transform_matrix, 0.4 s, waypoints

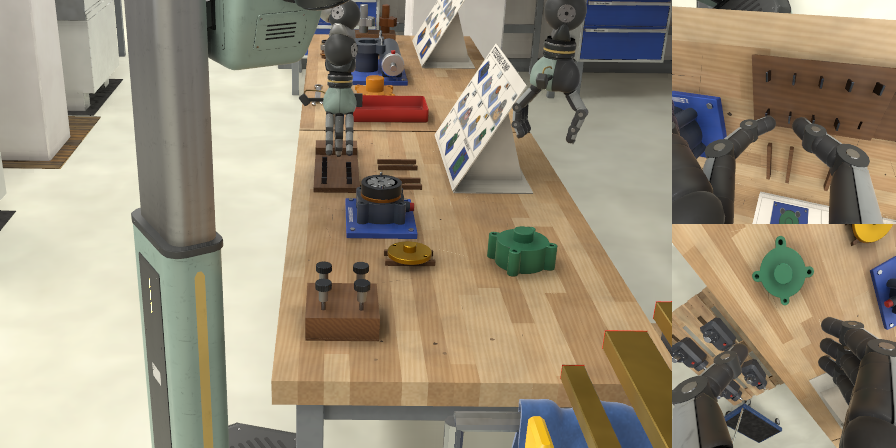R 550 -292 258, -4 0 -100, -56 83 3, 75, tips 0 -47 145, 23 45 146, 0 45 147, -23 45 147. L 385 224 90, -8 -13 -99, 50 85 -16, 17, tips 0 18 145, 23 -102 129, 0 -16 146, -23 -102 129. Base. Camera -657 -1524 806, 47 78 -41, 86 -51 1
right matrix: -0.830 -0.556 -0.043 0.550 -0.557 0.831 0.005 -0.292 0.033 0.028 -0.999 0.258; gripper: 0.075; thumb: 0.000 -0.047 0.145; index: 0.023 0.045 0.146; middle: 0.000 0.045 0.147; ring: -0.023 0.045 0.147
left matrix: -0.864 0.496 -0.083 0.385 0.503 0.854 -0.131 0.224 0.006 -0.155 -0.988 0.090; gripper: 0.017; thumb: 0.000 0.018 0.145; index: 0.023 -0.102 0.129; middle: 0.000 -0.016 0.146; ring: -0.023 -0.102 0.129
base: 0.000 0.000 0.000

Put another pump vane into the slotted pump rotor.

right matrix: -0.830 -0.556 -0.043 0.550 -0.557 0.831 0.005 -0.291 0.033 0.028 -0.999 0.258; gripper: 0.074; index: 0.023 0.046 0.146; middle: 0.000 0.046 0.147; ring: -0.023 0.046 0.147
left matrix: -0.864 0.497 -0.077 0.408 0.503 0.855 -0.128 0.328 0.002 -0.150 -0.989 0.065; gripper: 0.016
